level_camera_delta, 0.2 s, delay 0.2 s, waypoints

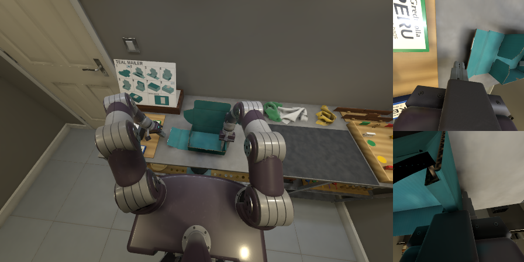R 187 836 392, -6 91 -41, 99 0 -15, 21. L -228 808 475, 43 90 4, 90 -41 -17, 0. Base. Head 6 58. Camera 858, 0 85 53, 100 0 0

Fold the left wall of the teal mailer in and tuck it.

R500506498494497500499 L520525495499500499505 B500500500
